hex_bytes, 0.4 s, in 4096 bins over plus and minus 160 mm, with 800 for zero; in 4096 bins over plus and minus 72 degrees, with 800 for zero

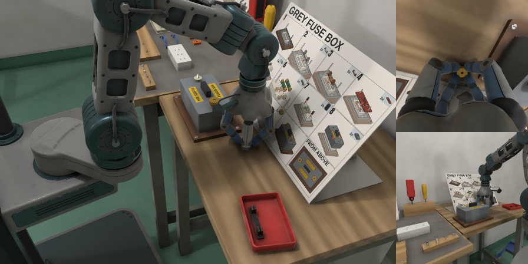R 120 615 685, 0 100 0, 15 0 99, 20, tips 0 -19 156, 20 0 157, 0 20 156, -19 0 157. Base. Camera 633, 0 65 76, 100 0 0

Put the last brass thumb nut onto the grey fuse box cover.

7FE7FF6C5800800800F7B800800800800800800800800800800800800800800800
